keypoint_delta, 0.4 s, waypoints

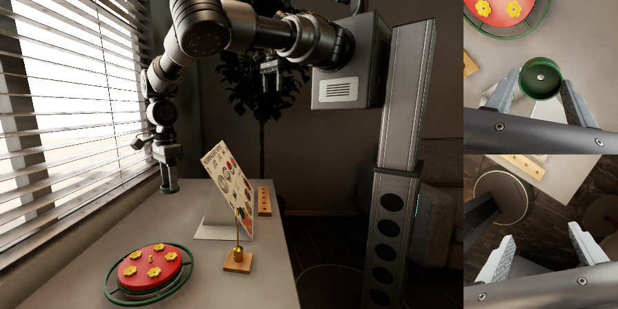R 192 -86 1058, 0 100 0, -61 0 79, 70. L -195 213 623, 1 100 0, -59 0 81, 55. Base. Camera 410, -1 20 98, 100 3 0

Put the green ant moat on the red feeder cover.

R500500500 L488575393505500492493501508 B500500500
